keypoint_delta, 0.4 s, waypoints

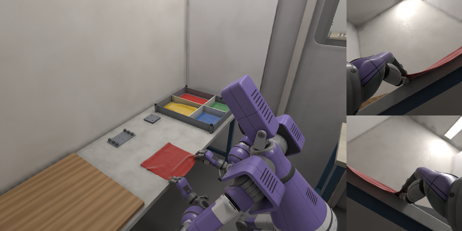R 125 947 1025, -81 37 45, -32 -93 18, 0, tips 16 40 123, 20 53 125, 4 51 124, -12 47 122. L -19 947 844, -64 36 67, 25 93 -26, 0, tips 15 -40 125, 22 -51 126, 3 -48 126, -12 -47 122. Base. Camera 1760, -1 52 85, 100 2 0

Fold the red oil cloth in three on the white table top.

R479463516512524494509525496t501517493i499488495m501497499r500500500 L480464516508523489505525492t502477491i498514494m502508496r500500500 B501500500
